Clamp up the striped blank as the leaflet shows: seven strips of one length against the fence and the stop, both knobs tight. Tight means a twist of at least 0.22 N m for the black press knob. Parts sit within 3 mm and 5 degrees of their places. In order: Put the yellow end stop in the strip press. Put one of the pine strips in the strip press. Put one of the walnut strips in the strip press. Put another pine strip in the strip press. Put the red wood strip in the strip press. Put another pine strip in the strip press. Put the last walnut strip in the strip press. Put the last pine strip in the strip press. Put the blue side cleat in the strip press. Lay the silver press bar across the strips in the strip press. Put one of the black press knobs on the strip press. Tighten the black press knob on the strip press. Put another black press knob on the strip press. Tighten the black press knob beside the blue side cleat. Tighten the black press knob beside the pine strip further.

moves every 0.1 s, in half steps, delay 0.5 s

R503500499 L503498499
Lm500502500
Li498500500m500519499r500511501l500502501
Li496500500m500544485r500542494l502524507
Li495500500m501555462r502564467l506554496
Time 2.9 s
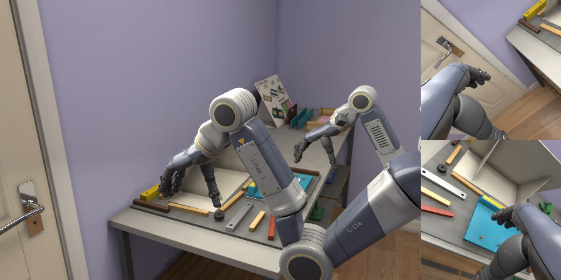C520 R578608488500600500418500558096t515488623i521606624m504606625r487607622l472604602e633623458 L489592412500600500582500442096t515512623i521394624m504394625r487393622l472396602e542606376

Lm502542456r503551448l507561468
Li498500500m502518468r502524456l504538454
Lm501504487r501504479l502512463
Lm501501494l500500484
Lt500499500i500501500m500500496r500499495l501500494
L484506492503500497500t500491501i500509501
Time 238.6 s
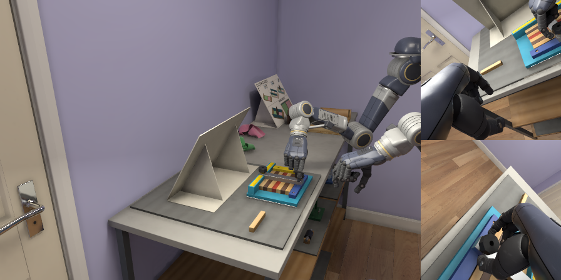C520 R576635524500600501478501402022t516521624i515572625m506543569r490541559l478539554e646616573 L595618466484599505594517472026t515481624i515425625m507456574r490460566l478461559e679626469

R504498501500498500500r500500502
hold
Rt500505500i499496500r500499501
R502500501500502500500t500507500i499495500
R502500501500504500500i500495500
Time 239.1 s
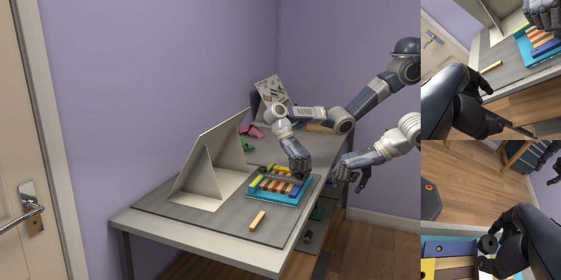C520 R576635524500600499555499417023t515520624i515573625m506543574r490541564l478539559e627599571 L595618466484599505595517472026t515481624i515425625m507456574r490460566l478461559e679626469

R502500501500506500500t500506500i500494500
R502498501500512500500t500505499i501495499
R502500501501548503500t501514496i502486496m500500498r500500498l501500499
R502500501501588503500t503524492i504478492m500500497r500500497l501500497
R502500501500606500500t504526491i504475492m500500497
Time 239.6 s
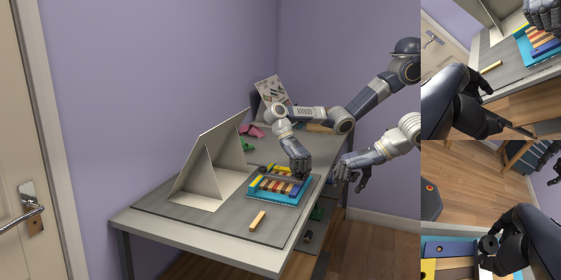C520 R576634524500600499555499416017t515525625i515570626m506543574r490540566l478539559e627599571 L595618466484599505595517472026t515481624i515425625m507456574r490460566l478461559e679626469

R502500501498610499500t504526491i503476492m500500497r500500497l501500497
R502498501500610500500m500500497r500500497l500500498
R503500499500608500500m500500497l500500498
R503500499500608500500t505525491i503475491m500500497r500500497l500500498
R503500499500610500500
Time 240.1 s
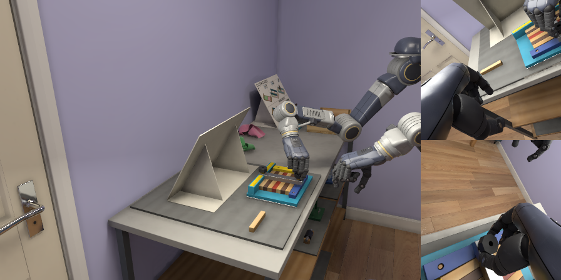C520 R576635523499600500510500400013t514527624i516567625m506543572r490540564l479539557e635607573 L595618466484599505595517472026t515481624i515425625m507456574r490460566l478461559e679626469

R503500499502610501500m500500497r500501497l500501498
R501500498502608501500
R501500498502608501500
R501500498501610498500t505526491m500501498r500501499l500501499
R501500498501610498500
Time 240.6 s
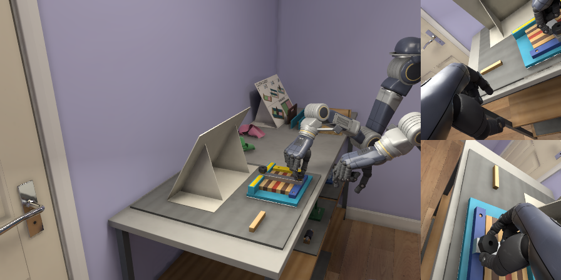C520 R576635524500600500419500442013t514527624i516568625m506544567r490540560l479539554e655620571 L595618466484599505595517472026t515481624i515425625m507456574r490460566l478461559e679626469

R501498498503602499500
R501498498503564499500t507526491i502477492m500501499r499501499l500501499
hold
R502498501
hold
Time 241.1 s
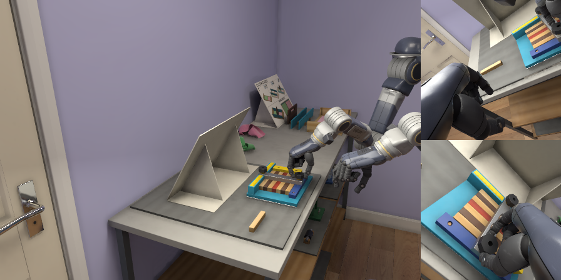C520 R576635523500600499409500541014t514527624i517567625m506544564r490541557l478541552e654619561 L595618466484599505594517472026t515481624i515425625m507456574r490460566l478461559e679626469

R500498500500492500500t504520494i502482495r500501500
R500500500501452498500t500507499i500494499
R500500500501408498500t499499500i500501500r500499500
R502500501501386498500t499498500i501502500r500499500
R504500501500384500500t499497500i501503500
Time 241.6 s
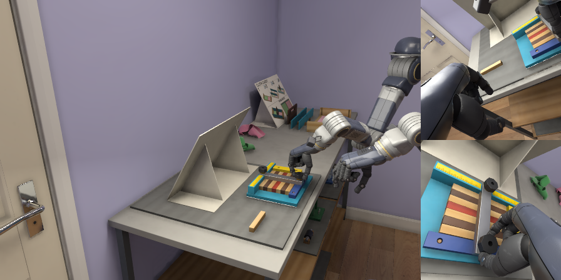C520 R576635524500600500431499573014t516527624i516567625m506545563r490542556l478542551e648614553 L595618466484599505594517472026t515481624i515425625m507456574r490460566l478461559e679626469

R504500499500386500500t499497500i501504500
R503500499498384499500t499495500i500504500m500499505r500500503l500498504
R502500501498384499500t500497500m500498507r500499504l500499503
R502500501498384499500i499500500m500499508r500499508l501498506
R502500501498384499500m500500506l501500503
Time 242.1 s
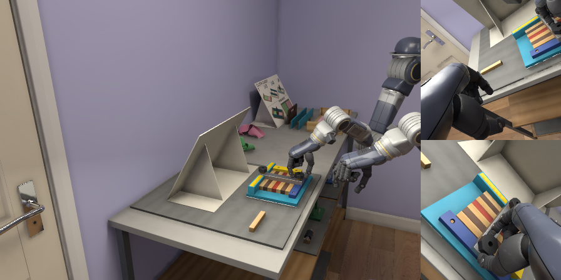C520 R576635523500600501401500512019t516524625i515570625m506545562r490542556l478542551e655620562 L595618466484599505595517472026t515481624i515425625m507456574r490460566l478461559e679626469

R502498501498384499500t500501500m500500505l500500503
R502498501499384497500r500500502l500500502
R504498501499384497500
R504498501498386499500r500500501
R502496501500394500500l500500501
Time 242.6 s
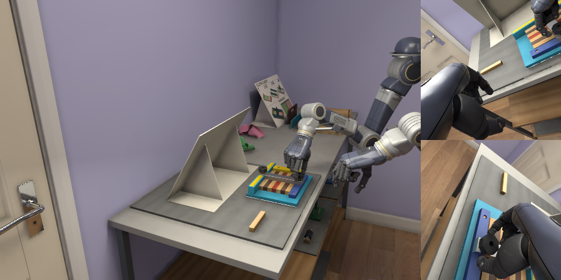C520 R576635523499600501444500417024t515520625i515574625m506544570r490540562l478540556e653620571 L595618466484599505594517472026t515481624i515425625m507456574r490460566l478461559e679626469

R502494501501434498500
Rl500499501
Rl501499501
hold
hold
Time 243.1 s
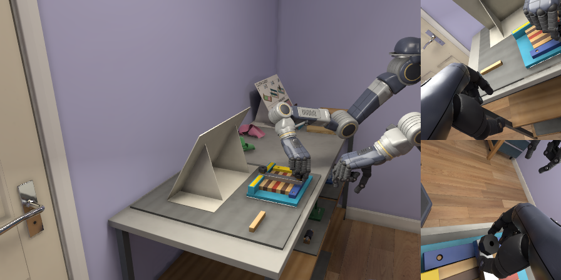C520 R576635524499600500548500412023t515520625i515573625m506543574r490540566l478540558e631603573 L595618466484599505595517472026t515481624i515425625m507456574r490460566l478461559e679626469

hold
Rt500506500i500495500
R502500501500502500500
R504500501499504502500t500506500i500495500
R504498501499514502500t500502499i500498499
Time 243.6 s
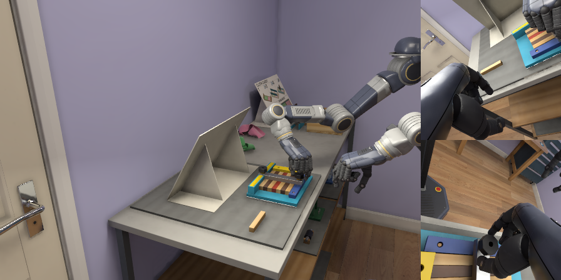C520 R576634523500600500563500423023t515520625i515573625m506543574r490540566l479539560e625596570 L595618466484599505594517472026t515481624i515425625m507456574r490460566l478461559e679626469

R502500501500552500500t501511497i501489497m500500499r500500499l500500499
R502500501500592500500t502521494i503480494m500500497r500500497l500500497
R504500501500610500500t503526491i503476492
R504500501500614500500t504525492m500500497r500500497l501500497
R504498501500614500500m500500497r500500497l501501497
R502500501500614500500m500500497
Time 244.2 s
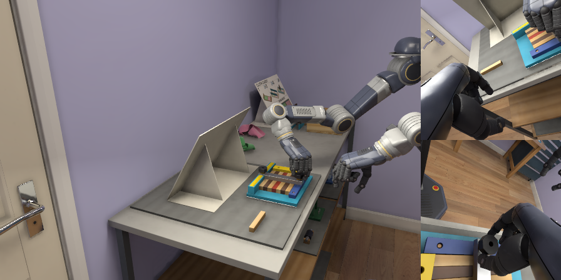C520 R576635523500600500559500419017t515524625i515570626m506543574r490540566l479539560e626598571 L595618466484599505595517472026t515481624i515425625m507456574r490460566l478461559e679626469

R502500501500614500500i504476492m500500497r500500497l500500498
R502500501502614501500m500500497r500501497l500500498
R503500499502612501500
R503500499502610501500m500500497r500501497l500501498
R503500499502610501500
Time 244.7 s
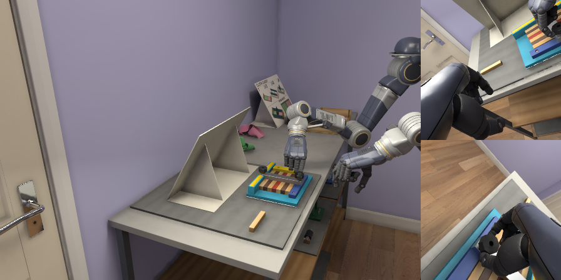C520 R576635523500600500464500407013t513527624i515568625m507544570r490540562l479539556e647616573 L595618466484599505595517472026t515481624i515425625m507456574r490460566l478461559e679626469

R500500500502614501500
R500500500503616499500m500501498r500501499l500501499
R500500500503610499500
R502500501504570499500
R502498501503526499500
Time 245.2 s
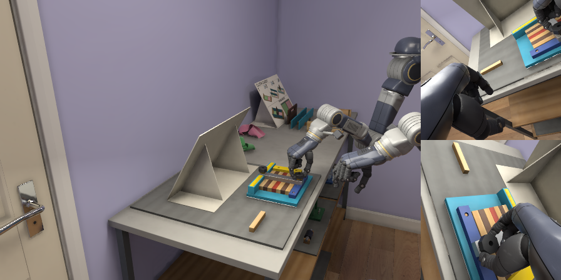C520 R576635523500600499401500488013t514527624i515567625m507544566r490541558l479540553e658621567 L595618466484599505595517472026t515481624i515425625m507456574r490460566l478461559e679626469

hold
hold
R502500501500450500500t503514497i502487497
R502500501500402500500t500501500i500499500
R502500501500386500500t500499500i500501500
